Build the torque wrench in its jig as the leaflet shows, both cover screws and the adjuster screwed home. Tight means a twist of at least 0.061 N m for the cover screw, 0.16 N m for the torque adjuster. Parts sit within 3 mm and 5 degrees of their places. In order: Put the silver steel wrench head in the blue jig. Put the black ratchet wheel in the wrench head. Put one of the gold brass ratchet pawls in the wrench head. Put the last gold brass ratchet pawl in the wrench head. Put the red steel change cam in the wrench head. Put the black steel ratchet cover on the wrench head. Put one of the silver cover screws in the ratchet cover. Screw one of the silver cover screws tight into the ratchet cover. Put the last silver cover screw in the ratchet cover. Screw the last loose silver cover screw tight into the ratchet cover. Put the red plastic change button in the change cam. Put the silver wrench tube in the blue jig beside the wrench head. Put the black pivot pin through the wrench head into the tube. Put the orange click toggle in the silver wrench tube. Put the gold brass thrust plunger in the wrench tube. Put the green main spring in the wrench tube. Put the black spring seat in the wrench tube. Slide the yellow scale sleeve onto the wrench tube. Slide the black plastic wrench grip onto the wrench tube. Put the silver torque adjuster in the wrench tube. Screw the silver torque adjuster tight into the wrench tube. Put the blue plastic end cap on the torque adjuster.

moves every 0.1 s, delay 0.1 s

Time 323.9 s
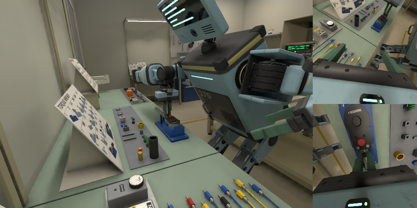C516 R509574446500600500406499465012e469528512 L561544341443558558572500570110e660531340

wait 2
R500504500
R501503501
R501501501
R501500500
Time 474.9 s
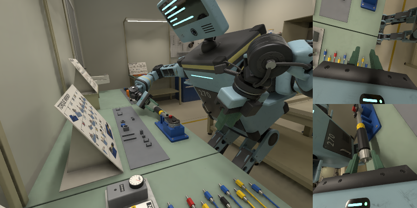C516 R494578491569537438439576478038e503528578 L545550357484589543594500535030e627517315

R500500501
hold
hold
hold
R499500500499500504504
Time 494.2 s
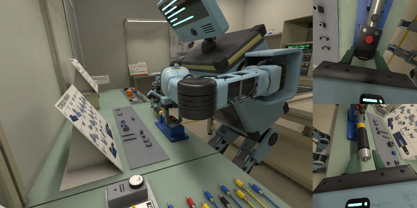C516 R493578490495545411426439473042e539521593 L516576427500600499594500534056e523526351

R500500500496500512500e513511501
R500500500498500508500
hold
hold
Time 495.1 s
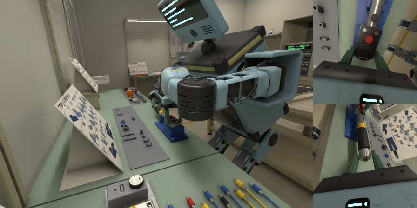C516 R493578491489539409436427476038e545525594 L516576427500600499594500534056e523526351

R500500500500500500462
R500500500
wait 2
R500500500500500499500
R500500500501500496500
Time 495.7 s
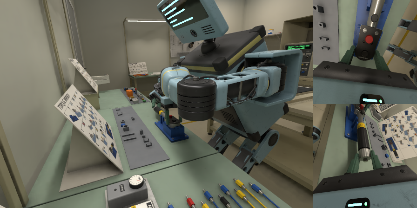C516 R493578490489539409436427477033e545525594 L516576427500600499594500534056e523526351

R500500500503500493500
R500501500504500488500
R501501500505500484500
R501500500506500483500
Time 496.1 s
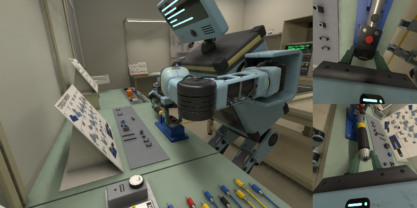C516 R493578490493544410428435474033e542522594 L516576427500600499594500534056e523526351

R501501500506500483500
R500501500506500483500
R500501500506500482500
R500501500506500482500
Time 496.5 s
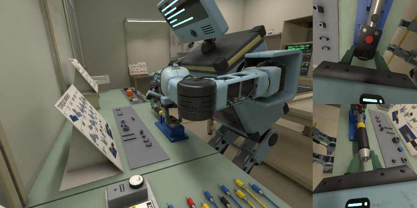C516 R493578491506552415414459469033e535520592 L516576427500600499594500534056e523526351

R500500500505500483500
R500500500505500483500
R500500500506500483500
R500500500506500483500
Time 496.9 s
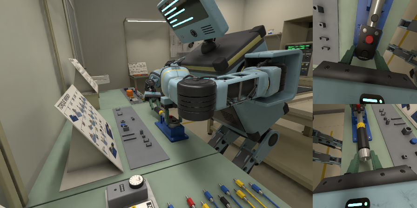C516 R493578491521557420407486466033e528521591 L516576427500600499594500534056e523526351

R501500500505500483500
R501500500505500483500
R501500499506500483500
R501500499506500483500
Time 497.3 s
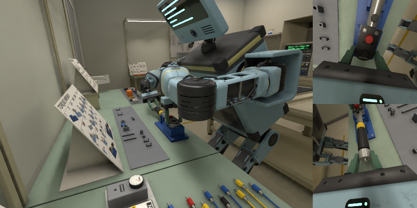C516 R493578491536557426407514466032e521523588 L516576427500600499594500534056e523526351

R501500499505500483500
R501500499505500482500e482502492
R501500499506500482500
R501500498506500483500
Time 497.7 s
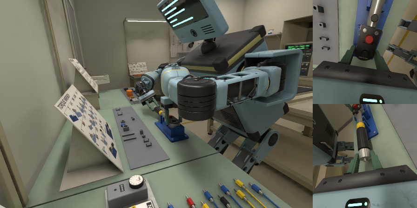C516 R494578491551552431415542469032e513526584 L516576427500600499594501534056e523526351

R501500499505501483500
R501500499505501483500
R501500498505501483500
R501500498504500487500
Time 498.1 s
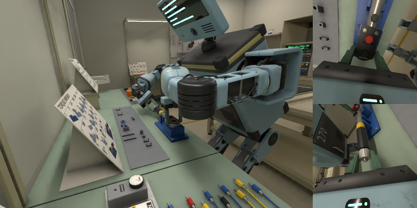C516 R494578491563543436429565474032e507528580 L516576427500600499594500534056e524525351

R500500498503500491515
R500500498502501495510
hold
hold
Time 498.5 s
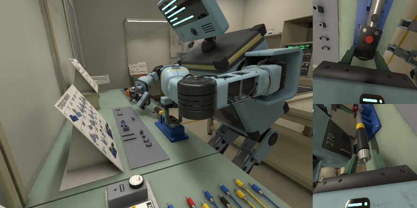C516 R494578490570537438440577478047e504530578 L516576427500600499594500534056e523525351

hold
hold
hold
R500500501499500504500
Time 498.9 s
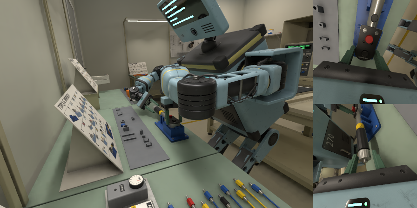C516 R494578490569537438440577478042e504530578 L516576427500600499594500534056e524525351

R500500501497500508500
R500500500496500512500
R500501500495500516500
R500501500495500517500
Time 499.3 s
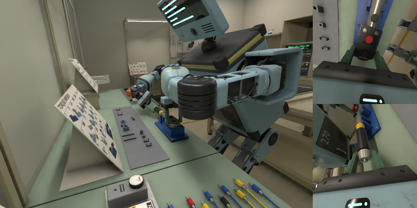C516 R494578490563543436429566474042e506529580 L516576427500600499594500534056e524525351

R499500500495500517500
R499500500494500518500
R500501500494500518500
R500501500495500517500
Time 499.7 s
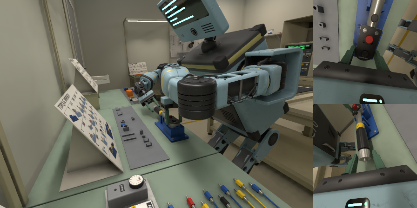C516 R494579490551552431415542469042e512526584 L516576427500600499594500534056e524525351

R500500500495500517500
R499500500494500517500
R499500500494500517500
R500500500495500517500e518498507 Le500500499
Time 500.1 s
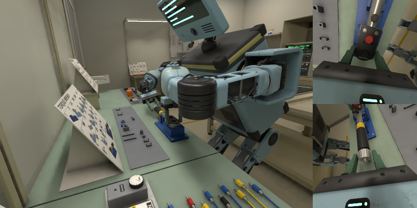C516 R493579490536557426407515466042e519523587 L516576427500600499594500534056e524525351

R500500500495500517500
R499499500494500517500
R500499500494500517500
R499500500494500517500
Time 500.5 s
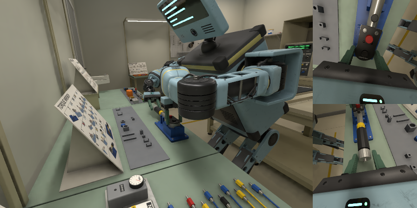C516 R493578490521557421407487466042e527522590 L516576427500600499594500534056e523525351

R499500500495500517500
R500500500495500517500
R500500500494500517500
R499500500494500518500
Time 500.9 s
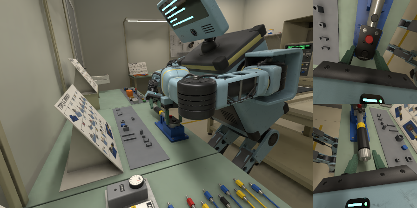C516 R493578490507553415414460468042e533520592 L516576427500600499594500534056e523525351

R499500500495500518500
R500499500495500517500
R500500500494500516500e516510502 Le500501500
R500500500495500514500
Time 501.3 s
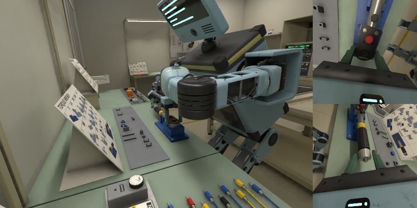C516 R493578490494545411428436473042e540520593 L516576427500600499594500534056e523525351

R500499500497500510500
R500500500499500505500
R500500500
hold
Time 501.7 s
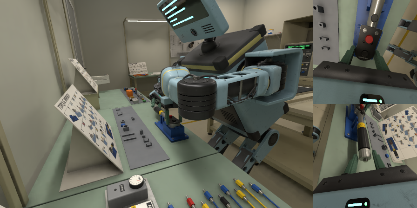C516 R493578490489539409436427476042e544524594 L516576427500600499594500534056e523526351

hold
R500500500500500500496
hold
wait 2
R500500500500500500462
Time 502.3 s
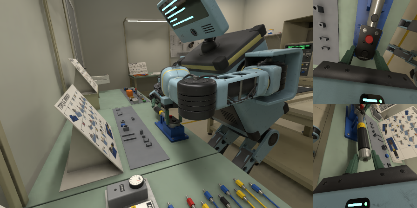C516 R493578490489539409436427476038e544524594 L516576427500600499594500534056e523526351

hold
hold
hold
R500500500500500499500
R500500500501500496500
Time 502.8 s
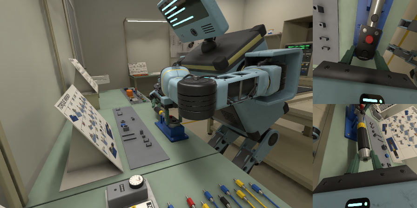C516 R493578490488539409436427477033e544524594 L516576427500600499594500534056e523526351

R500500500502500492500
R500500500504500488500
R500501500505500485500
R501501500505500483500
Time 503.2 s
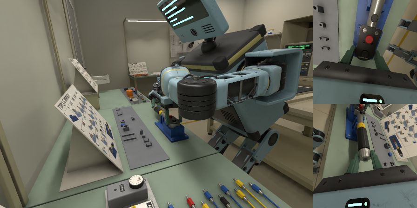C516 R493578490493544410428436474033e541521593 L516576427500600499594500534056e523526351

R501500500506500482500
R501500500506500482500
R501500500506500483500
R501500500505500483500
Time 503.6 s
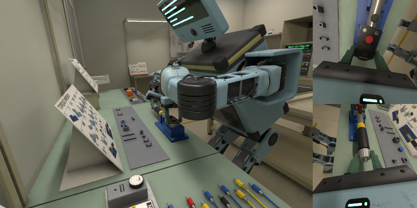C516 R493578490506552415414460469033e535519592 L516576427500600499594500534056e523526351

R501500500505500483500
R500500500506500483500
R500500500506500483500
R501500500505500482500
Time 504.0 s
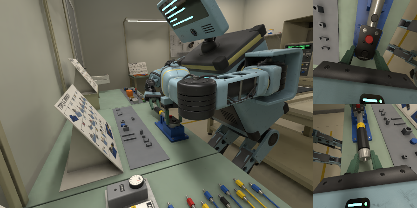C516 R493578490520557420407486466033e528520590 L516576427500600499594500534056e523526351

R501500500505500482500
R500500500506500483500
R500500500506500483500
R501500500505500483500
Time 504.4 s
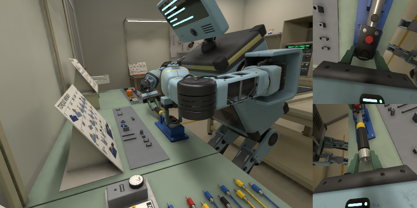C516 R494579491536557426407515466033e520523588 L516576427500600499594500534056e523526351

R501500500505500483500
R500500500506500483500
R500500499506500483500
R501500499505500483500
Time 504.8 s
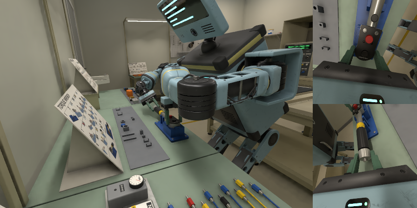C516 R494578491551552431415541469033e513526584 L516576427500600499594500534056e523526351

R501500499505501483500
R500500499506501483500e485503491
R500500499506500483500
R500500499505500487500
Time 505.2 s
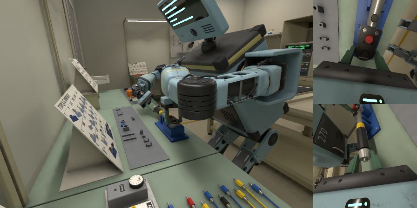C516 R494578491563543436429565474033e507528580 L516576427500600499594500534056e523526351

R501500499503501491500
R500500499502501495500
hold
hold
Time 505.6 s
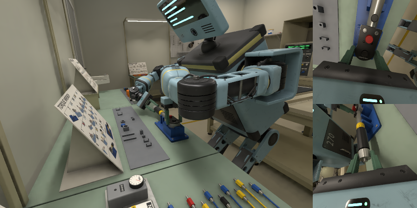C516 R494578491570537438440577478033e504530578 L516576427500600499594500534056e523526351

R500501499500501501514
R500501499500501501509
hold
hold
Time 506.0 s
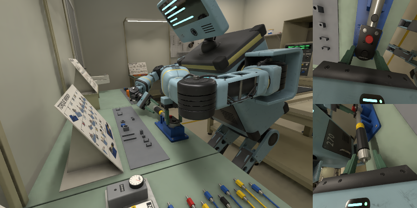C516 R494578490569537438440577478045e504530578 L516576427500600499594500534056e523526351

hold
R500499500499500504500
R500499500497500508500
R500500500496500512500
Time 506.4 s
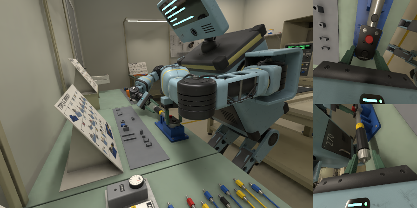C516 R494578490568538438438575478042e504529578 L516576427500600499594500534056e523526351

R499501500495500516504
R499501500495500517500
R500500500495500517497
R500500500494500517500
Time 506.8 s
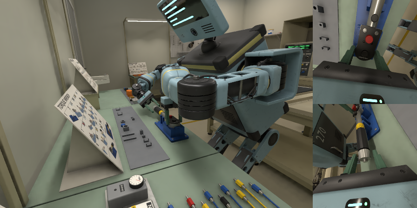C516 R494578490559547434423558472046e509527582 L516576427500600499594500534056e523526351

R500501500494500518500
R500500500494500518500
R499499500495500517500
R499500500495500517500
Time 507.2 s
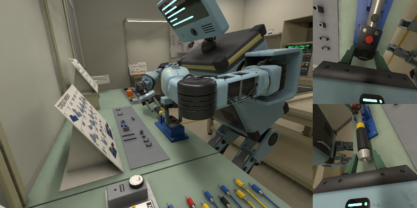C516 R494579490545554429411532467043e516525586 L516576427500600499594500534056e523526351

R500500500494500517500
R500500500494500517500
R500500500495500517500
R500500500495500517500e517497506
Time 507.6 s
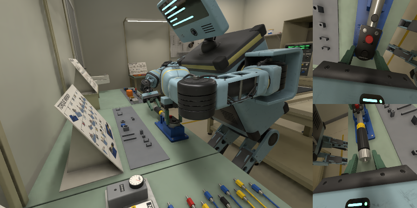C516 R493578490531557424406505466043e523522589 L516576427500600499594500534056e523526351

R499500499494500517500e517499505
R499500499494500517500
R499500500495500517500
R500500501495501517500
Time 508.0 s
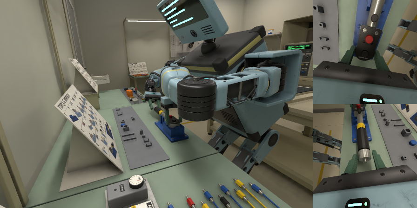C516 R493579490516556419409477466043e530521591 L516576427500600499594500534056e523526351

R500500501494500517500
R499499501494500517500
R499499500494500518500
R500500500495500518500e515507502
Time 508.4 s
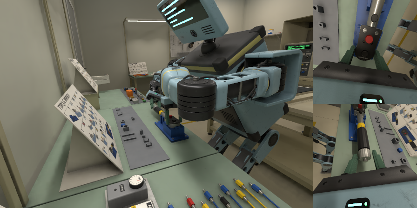C516 R493578490501550413418451470043e536519593 L516576427500600499594500534056e523526351

R499500500495500517500
R499500500495500513500
R500501500497500509500
R500500500499500505500
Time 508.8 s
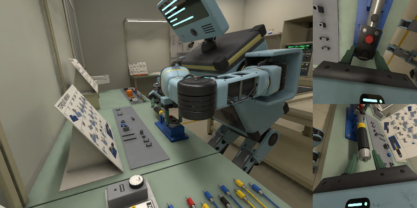C516 R493578490490541409433430476043e542522594 L516576427500600499594500534056e523526351

hold
hold
R500500500500500500495
hold
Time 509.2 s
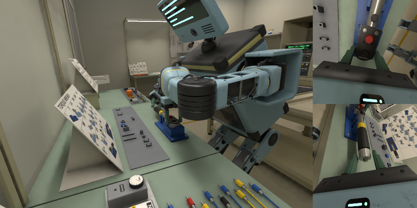C516 R493578490488539409436427477043e544523594 L516576427500600499594500534056e523526351

hold
hold
R500500500500500500462
hold
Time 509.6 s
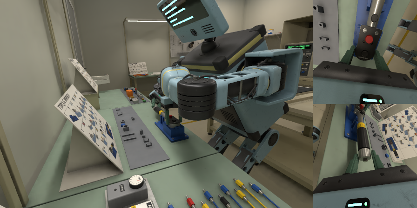C516 R493578490488539409436427477034e544523594 L516576427500600499594500534056e523526351

hold
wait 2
R501500500501500496500
R501500500502500492500
R501500500504500488500
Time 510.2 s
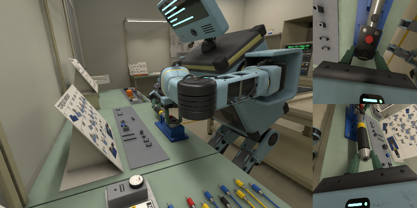C516 R493578490490541409433430476033e543523594 L516576427500600499594500534056e523526351

R501500500505499484500
R500500500505499483500
R500500500506500483500
R501500500506500483500
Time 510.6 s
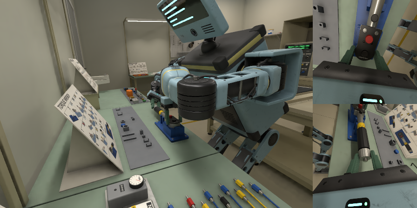C516 R493578490501549413419450470033e537519593 L516576427500600499594500534056e523526351

R501500500506500482500
R501500499505500482500
R500500499505500483500
R500500499506500483500
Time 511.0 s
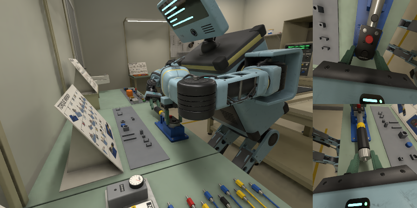C516 R493579490515556418409476467033e531519591 L516576427500600499594500534056e523526351

R501499499506500483500
R501500500505500483500
R501500500505500483500
R501500499505501482500
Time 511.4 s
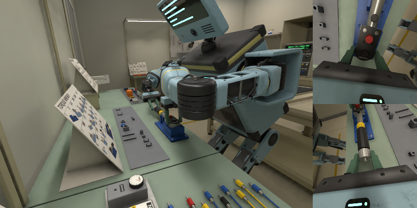C516 R493579490530557424406504465033e524521589 L516576427500600499594500534056e523526351

R501499499506501482500
R500499499506500483500
R500500499505500483500
R500500500505501483500
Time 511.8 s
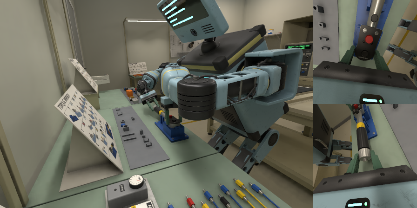C516 R494578490545555430411532467033e517524586 L516576427500600499594500534056e523526351

R500500500506501483500
R500500500506501483500
R500500500505501483500e486504492
R501500500506501483500e486503491
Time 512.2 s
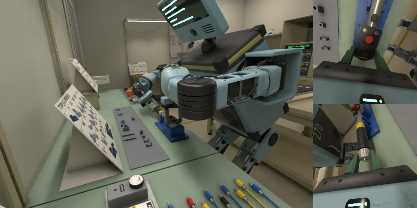C516 R494578491559547434423557471033e510528582 L516576427500600499594500534056e523526351

R500500499506500483500e487504492
R500500499504501486500
R500500500503501491500
R500500500502501496500
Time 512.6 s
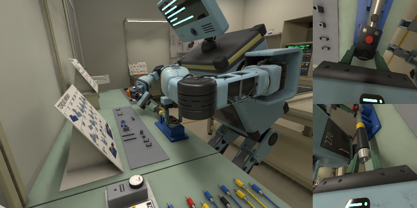C516 R494578491569538438438575477033e505530579 L516576427500600499594500534056e523526351

hold
hold
R500501499501500500514
R500501499501500500509
